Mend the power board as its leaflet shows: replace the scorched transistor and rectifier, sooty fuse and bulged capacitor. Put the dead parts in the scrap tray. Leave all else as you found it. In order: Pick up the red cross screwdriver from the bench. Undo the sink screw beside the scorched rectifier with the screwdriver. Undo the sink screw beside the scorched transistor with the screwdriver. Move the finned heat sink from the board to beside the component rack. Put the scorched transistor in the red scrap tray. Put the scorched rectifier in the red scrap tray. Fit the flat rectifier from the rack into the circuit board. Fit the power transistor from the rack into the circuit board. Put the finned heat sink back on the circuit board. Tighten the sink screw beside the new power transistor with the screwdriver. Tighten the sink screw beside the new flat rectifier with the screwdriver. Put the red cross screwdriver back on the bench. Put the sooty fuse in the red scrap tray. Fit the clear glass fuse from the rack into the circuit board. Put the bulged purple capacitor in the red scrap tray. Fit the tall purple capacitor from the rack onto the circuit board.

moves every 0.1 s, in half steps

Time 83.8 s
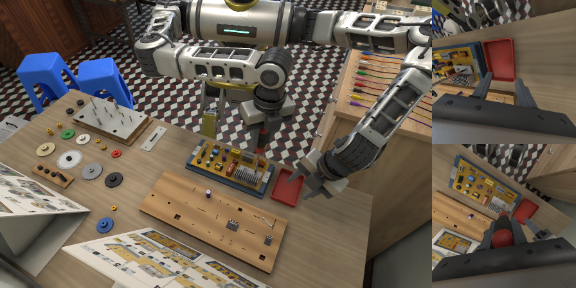C551 R525627355499600500596500530029e462584387 L552658338469594515564532430049e613573377

R500500500500608500500
R500500500500608500500
R500500500500610500500
R500500500500610500500
R500500502500610500500e496504500
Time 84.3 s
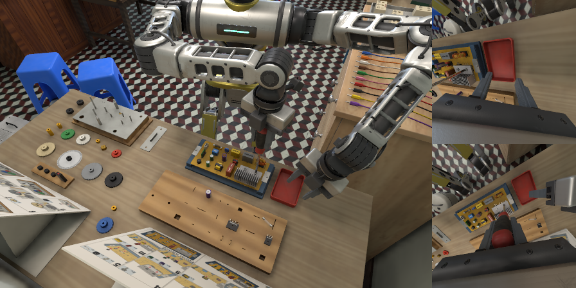C551 R525627355500600500568501427029e462583387 L552658338469594515564532430049e613573377

R500498502498610500500
R500500500498610500500
R500500500500608500500
R500500500500608500500
R502500500500610500500
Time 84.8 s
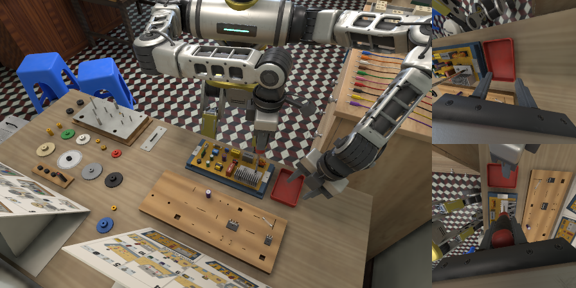C551 R525627355500600500473500404029e462583387 L552658338469594515564532430049e613572376

R502500500500610500500
R502498500500610500500
R500498500500610500500
R500500500500608500500
R500500500500608500500
